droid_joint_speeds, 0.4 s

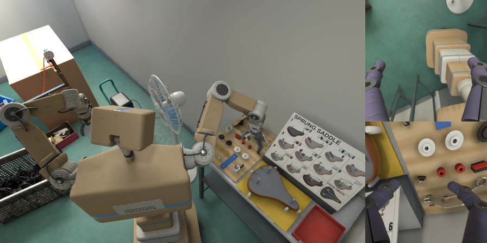R joints 112 19 103 107 60 10 126, 214 -615 126, 0 -10 -99, 96 27 -3, 76, tips 0 -50 146, 0 42 147. L joints 144 31 -119 118 -70 39 -98, 331 238 288, 0 0 -100, 0 -100 0, 126, tips 0 75 146, 0 -74 147. Torso joints 520. Base. Camera -432 -192 1203, 63 -3 -77, -13 -99 -7

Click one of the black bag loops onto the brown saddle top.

[-0.25, 0.36, 0.33, -0.49, -0.25, -0.14, 0.54, 0.62, 0.000, 0.025, 0.000, 0.000, -0.027, 0.000, 0.00, 0.00, 0.00, 0.00, 0.00, 0.00, 0.00, 0.00, 0.000, 0.000, 0.000, 0.000, 0.000, 0.000, 0.000, 0.000, 0.000, 0.000]
